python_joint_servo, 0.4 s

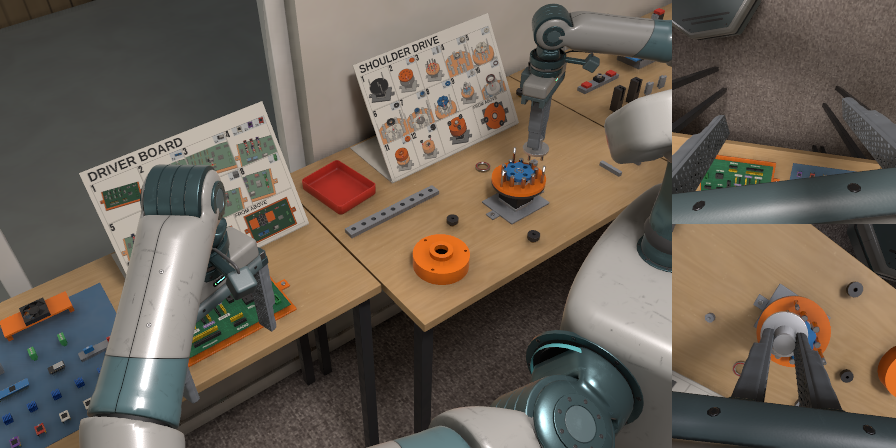R joints 99 84 -90 115 95 -98 24, 449 -518 180, 0 -1 -100, -12 99 -1, 24. L joints 121 64 -88 117 117 -110 58, 447 364 358, 0 0 -100, 0 100 0, 128. Torso joints 641. Base. Camera -40 654 1046, 51 -54 -66, -77 -63 -8
right.servo_j([1.731, 1.469, -1.563, 2.012, 1.652, -1.718, 0.423])
right.gripper.move(0.024)
left.servo_j([2.119, 1.123, -1.538, 2.042, 2.041, -1.920, 1.008])
left.gripper.move(0.128)
torso.move(0.641)
base.move(0.000, 0.000, 0.000)

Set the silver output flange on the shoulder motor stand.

right.servo_j([1.771, 1.417, -1.686, 2.014, 1.626, -1.627, 0.547])
right.gripper.move(0.000)
left.servo_j([2.121, 1.123, -1.537, 2.042, 2.044, -1.921, 1.009])
torso.move(0.640)
